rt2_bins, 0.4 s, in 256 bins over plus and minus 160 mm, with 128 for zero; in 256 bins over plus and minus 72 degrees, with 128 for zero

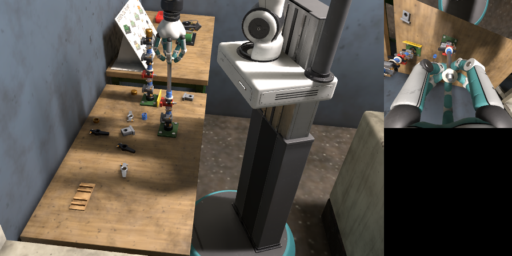R 313 -201 342, 0 0 -100, 84 54 0, 31, tips 0 -18 146, 21 -6 146, 14 21 146, -16 22 144, -18 -5 145. Base. Camera 618 1004 937, -26 -76 -60, -96 28 6

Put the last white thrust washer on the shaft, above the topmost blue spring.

0 128 128 123 128 128 128 242 128 131 126 123 128 126 129 128 129 129 126 127 130 127 127 128 128 128
